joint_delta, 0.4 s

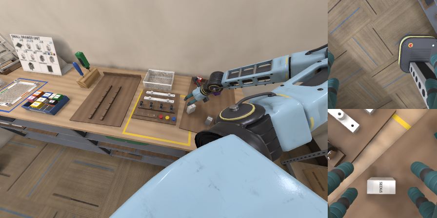R joints 42 121 -78 130 -112 30 -50, 328 -486 897, 42 -9 -90, -21 -98 0, 68, tips 19 -42 131, 19 42 131, -19 42 131, -19 -41 130. L joints 2 105 18 105 -70 105 -70, 374 423 1144, 0 0 -100, 0 -100 0, 112, tips 19 66 131, 19 -66 131, -19 -66 131, -19 66 131. Torso joints 706. Base. Head -42 53. Camera 103 -53 1399, 45 -40 -80, -66 -75 0

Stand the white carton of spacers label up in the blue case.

R500501500500501499499501t500500500i500500500m500500500r500500500 L501500500501500501501500 B501501500 E501500
